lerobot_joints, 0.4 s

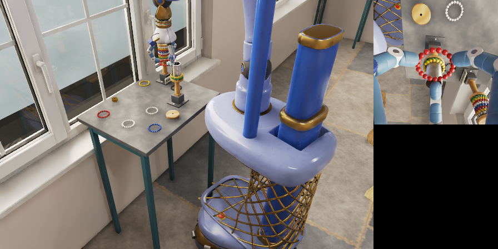R joints 33 8 70 112 -9 65 50, 369 195 1037, 0 0 -100, 99 -16 0, 49, tips 0 -33 136, 28 15 136, -28 16 136. Torso joints 498. Base. Camera -609 891 1609, 62 -51 -60, -64 -76 -2
{"j1.pos": 32.6, "j2.pos": 8.3, "j3.pos": 70.2, "j4.pos": 111.8, "j5.pos": -8.7, "j6.pos": 65.3, "j7.pos": 50.2, "grip.pos": 34, "thumb_x.pos": 0.0, "thumb_y.pos": -33.0, "thumb_z.pos": 135.9, "index_x.pos": 28.0, "index_y.pos": 15.5, "index_z.pos": 135.7, "middle_x.pos": -27.9, "middle_y.pos": 15.9, "middle_z.pos": 135.7, "t1.pos": 498.0, "forward.pos": 0.0, "left.pos": 0.0, "turn_left.pos": 0.0}

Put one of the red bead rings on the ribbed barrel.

{"j1.pos": 40.5, "j2.pos": 4.2, "j3.pos": 68.2, "j4.pos": 113.1, "j5.pos": -4.5, "j6.pos": 65.3, "j7.pos": 38.7, "grip.pos": 23, "thumb_x.pos": 0.0, "thumb_y.pos": -29.9, "thumb_z.pos": 134.7, "index_x.pos": 24.7, "index_y.pos": 13.8, "index_z.pos": 134.3, "middle_x.pos": -25.5, "middle_y.pos": 13.6, "middle_z.pos": 134.9, "t1.pos": 498.0, "forward.pos": 0.0, "left.pos": 0.1, "turn_left.pos": 0.0}
